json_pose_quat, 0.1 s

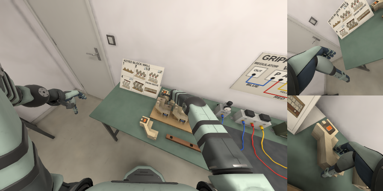R 688 -227 38, -5 10 -99, 88 -47 -9, 77, tips 12 -7 104, 18 81 107, 3 85 105, -10 85 102. L 419 334 329, 0 0 -100, -100 0 0, 79, tips 13 7 104, 17 -85 105, 3 -85 106, -11 -86 102. Base. Camera 134 2 727, 66 1 -75, 2 -100 0
{"right": {"position": [0.688, -0.227, 0.038], "rotation": [0.056, -0.856, -0.513, -0.007], "gripper": 0.077, "thumb": [0.012, -0.007, 0.104], "index": [0.018, 0.081, 0.107], "middle": [0.003, 0.085, 0.105], "ring": [-0.010, 0.085, 0.102]}, "left": {"position": [0.419, 0.334, 0.329], "rotation": [0.002, -0.708, 0.707, 0.000], "gripper": 0.079, "thumb": [0.013, 0.007, 0.104], "index": [0.017, -0.085, 0.105], "middle": [0.003, -0.085, 0.106], "ring": [-0.011, -0.086, 0.102]}, "base": [0.000, 0.000, 0.000]}

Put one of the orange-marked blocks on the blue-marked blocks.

{"right": {"position": [0.688, -0.225, 0.031], "thumb": [0.012, -0.007, 0.105], "index": [0.018, 0.085, 0.105], "middle": [0.004, 0.085, 0.106], "ring": [-0.010, 0.086, 0.102]}, "left": {"thumb": [0.013, 0.007, 0.105]}}
